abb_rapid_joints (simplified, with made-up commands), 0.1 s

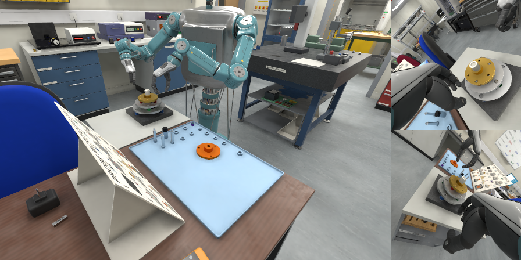R joints 26 43 -11 110 70 -82 -32, 461 -260 114, 0 1 -100, 53 85 0, 30, tips 16 16 107, 16 78 108, 6 44 74. L joints 57 17 -54 109 30 -89 36, 507 18 159, 0 0 -100, -90 45 0, 27, tips 15 -26 125, 23 -68 125, 7 -68 125. Torso joints 267. Base. Camera 1172 682 514, -70 -48 -53, -58 81 3
T_ROB_R: MoveAbsJ [25.8,42.9,-10.8,110.1,69.7,-81.7,-32.2], v10, fine, tool0;
T_ROB_R: g_MoveTo 29.5;
T_ROB_R: Set_thumb [15.8,16.2,106.9];
T_ROB_R: Set_index [16.1,77.9,107.6];
T_ROB_R: Set_middle [6.1,43.7,74.3];
T_ROB_L: MoveAbsJ [56.6,16.9,-53.5,108.5,29.7,-88.8,36.4], v10, fine, tool0;
T_ROB_L: g_MoveTo 27.2;
T_ROB_L: Set_thumb [15.1,-25.7,124.5];
T_ROB_L: Set_index [23.5,-67.7,125.2];
T_ROB_L: Set_middle [6.7,-68.2,125.2];
Set_torso [266.8];
Set_base [0.0,0.0,0.0];

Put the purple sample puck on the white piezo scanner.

T_ROB_R: MoveAbsJ [25.8,42.9,-10.8,110.1,69.6,-81.7,-32.2], v10, fine, tool0;
T_ROB_R: g_MoveTo 29.8;
T_ROB_R: Set_thumb [15.7,16.2,106.9];
T_ROB_R: Set_index [16.1,77.8,107.7];
T_ROB_R: Set_middle [6.2,43.7,74.4];
T_ROB_L: MoveAbsJ [55.1,17.9,-53.0,111.1,25.9,-92.7,42.1], v150, fine, tool0;
T_ROB_L: g_MoveTo 27.3;
T_ROB_L: Set_thumb [15.2,-25.5,124.5];
T_ROB_L: Set_index [24.0,-67.0,125.6];
